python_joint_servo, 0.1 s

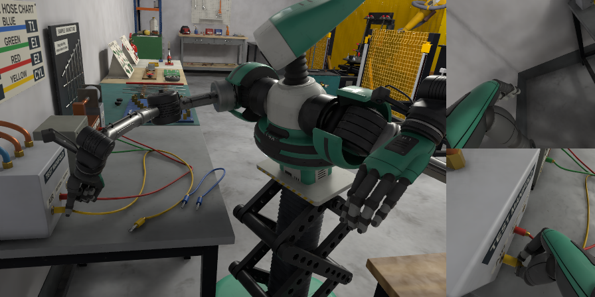R joints 93 14 -82 61 54 -103 166, 672 -124 50, 48 11 -87, -36 -88 -30, 0, tips 10 39 124, 16 54 126, 6 45 63, -10 43 56, -22 42 51. L joints 135 132 -73 143 102 -96 12, 260 402 233, 0 0 -100, -100 0 0, 96, tips 15 12 123, 21 -106 124, 4 -106 125, -13 -107 122, -28 -104 102. Torso joints 177. Base. Camera 733 667 520, -50 -78 -38, -85 52 5
right.servo_j([1.627, 0.242, -1.432, 1.059, 0.940, -1.793, 2.905])
right.gripper.move(0.000)
right.move_thumb(0.010, 0.039, 0.124)
right.move_index(0.016, 0.054, 0.126)
right.move_middle(0.006, 0.045, 0.063)
right.move_ring(-0.010, 0.043, 0.056)
right.move_little(-0.022, 0.042, 0.051)
left.servo_j([2.350, 2.296, -1.281, 2.495, 1.787, -1.667, 0.217])
left.gripper.move(0.096)
left.move_thumb(0.015, 0.012, 0.123)
left.move_index(0.021, -0.106, 0.124)
left.move_middle(0.004, -0.106, 0.125)
left.move_ring(-0.013, -0.107, 0.122)
left.move_little(-0.028, -0.104, 0.102)
torso.move(0.177)
base.move(0.000, 0.000, 0.000)

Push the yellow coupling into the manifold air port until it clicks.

right.servo_j([1.630, 0.237, -1.433, 1.030, 0.930, -1.774, 2.888])
right.move_thumb(0.018, 0.067, 0.111)
right.move_index(0.022, 0.024, 0.111)
right.move_middle(0.006, 0.044, 0.064)
right.move_little(-0.021, 0.041, 0.051)
left.servo_j([2.346, 2.290, -1.283, 2.495, 1.784, -1.665, 0.223])
